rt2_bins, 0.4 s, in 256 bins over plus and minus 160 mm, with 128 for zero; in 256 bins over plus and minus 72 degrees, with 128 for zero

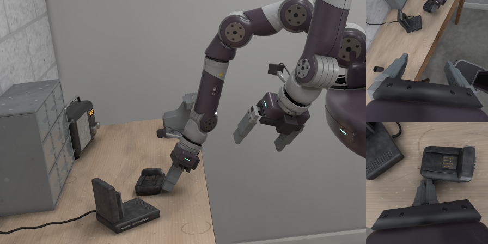R 579 -265 21, 56 8 -82, 14 -99 0, 4. L 349 130 266, 49 -48 -73, -87 -30 -38, 94. Camera 496 1381 699, 1 -96 -29, -99 2 -11

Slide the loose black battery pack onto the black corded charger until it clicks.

0 164 132 128 128 128 128 236 128 128 128 128 128 128 0
